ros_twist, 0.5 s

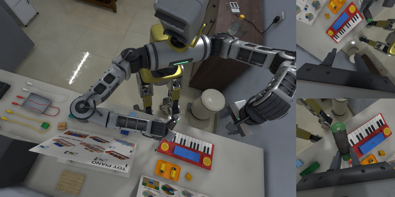R 372 -112 152, -1 39 -92, 80 55 23, 27. L 437 77 378, 0 0 -100, -100 0 0, 56. Base. Camera 477 -294 937, -37 16 -92, 27 96 6

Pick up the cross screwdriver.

right_twist: {linear: {x: 0.070, y: 0.206, z: 0.111}, angular: {x: 1.23, y: 0.51, z: -0.53}}
right_gripper: {position: 0.000}
left_twist: {linear: {x: 0.001, y: 0.002, z: -0.049}, angular: {x: 0.00, y: 0.00, z: 0.00}}
left_gripper: {position: 0.056}
cmd_vel: {linear: {x: 0.000, y: 0.000}, angular: {z: 0.000}}
